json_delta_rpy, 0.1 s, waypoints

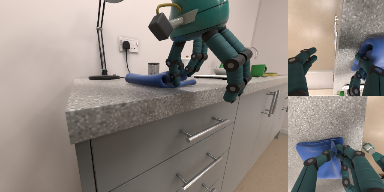R 518 -18 953, 8 8 -99, -72 -69 -11, 0, tips 0 -12 146, 12 7 147, -12 5 148. L 420 -35 925, 31 -24 -92, 70 71 5, 100, tips 0 59 146, 12 -57 147, -12 -58 147. Camera 185 22 950, 95 23 -22, 24 -97 0

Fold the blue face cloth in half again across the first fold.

{"right": {"position": {"x": 0.0, "y": 0.0, "z": -4.0}, "thumb": {"thumb_x": 0.0, "thumb_y": 1.0, "thumb_z": -2.5}, "index": {"index_x": 0.0, "index_y": 2.0, "index_z": -2.0}, "middle": {"middle_x": 0.0, "middle_y": 2.5, "middle_z": -2.0}}, "left": {"position": {"x": -0.2, "y": -0.5, "z": -1.9}, "rotation": {"roll": -0.1, "pitch": 0.4, "yaw": 0.1}, "grip": 0.78, "thumb": {"thumb_x": 0.0, "thumb_y": -0.1, "thumb_z": 0.1}, "index": {"index_x": 0.0, "index_y": -0.4, "index_z": -0.1}, "middle": {"middle_x": 0.0, "middle_y": 0.1, "middle_z": -0.1}}}
